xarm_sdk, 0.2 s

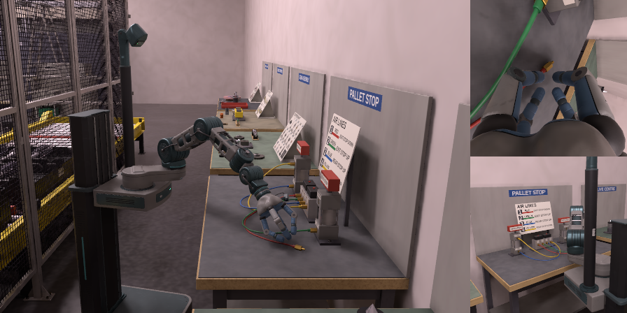R 771 -298 49, 59 -47 -65, -9 -84 53, 28, tips 0 -24 158, 23 0 158, 0 23 157, -23 0 157. Base. Camera 891 -1670 670, -21 95 -24, 97 22 1
arm.set_servo_cartesian([771.0, -297.5, 48.9, 140.6, -32.7, 18.0])
arm.set_gripper_position(147)
arm.move_thumb(0.0, -23.6, 157.6)
arm.move_index(23.3, 0.0, 157.6)
arm.move_middle(0.0, 23.2, 157.2)
arm.move_ring(-23.3, 0.0, 157.2)
base.move(0.0, 0.0, 0.0)

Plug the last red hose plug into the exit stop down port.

arm.set_servo_cartesian([788.2, -301.0, 39.8, 140.7, -32.6, 18.0])
arm.set_gripper_position(149)
arm.move_index(23.2, 0.0, 157.5)
arm.move_middle(0.0, 23.3, 157.1)
arm.move_ring(-23.2, 0.0, 157.2)
